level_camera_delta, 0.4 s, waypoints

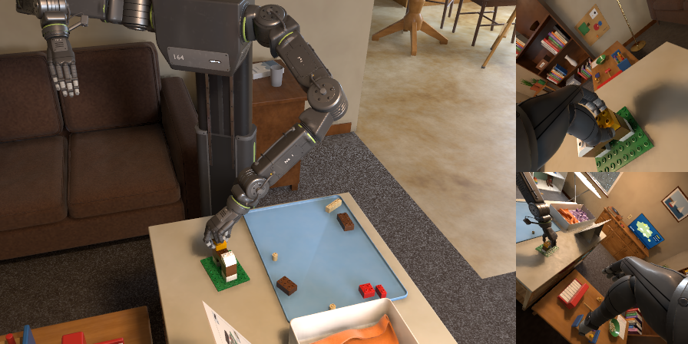R -473 577 1228, 0 100 0, 38 0 -93, 81, tips 13 -10 103, 18 89 104, 3 90 105, -11 90 102, -24 88 86. L -96 970 1065, -1 100 0, 89 1 46, 26, tips 13 -20 104, 20 -58 105, 5 -59 105, -8 -34 48, -17 -32 45. Base. Camera 1054, 1 57 82, 100 -1 0

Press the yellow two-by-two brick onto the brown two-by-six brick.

R500500500500500500500t500500500i500500500m500500500r500500500 L498502498500500500485t503473490i498514496m500513496r500500500l500499500 B500500500
